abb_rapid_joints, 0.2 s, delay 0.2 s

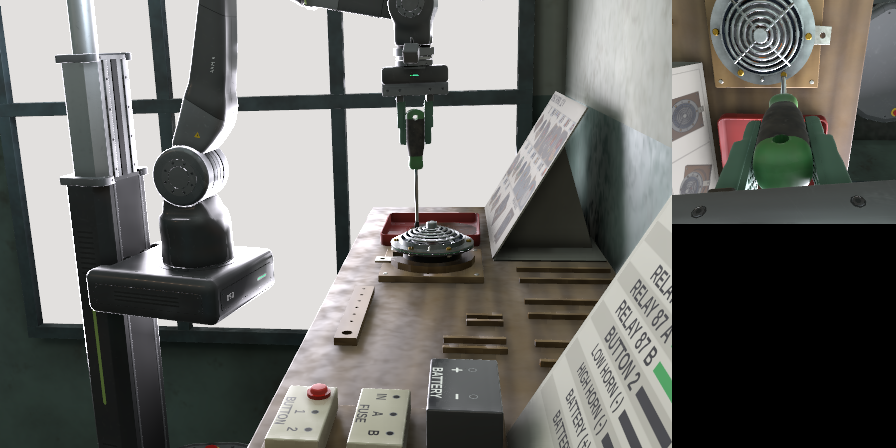R joints -8 22 79 0 79 80, 523 0 220, 0 0 -100, -95 -32 0, 31. Torso joints 424. Base. Camera 893 -1253 378, -38 90 -23, 93 38 -4
MoveAbsJ [-8.1,21.8,79.3,0.0,78.6,79.6], vmax, fine, tool0;
g_MoveTo 31.4;
Set_torso [423.8];
Set_base [0.0,0.0,0.0];

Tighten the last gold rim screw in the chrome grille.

MoveAbsJ [-8.0,22.4,79.1,-0.1,78.4,130.0], vmax, fine, tool0;
g_MoveTo 21.5;
Set_base [0.0,-0.1,0.0];
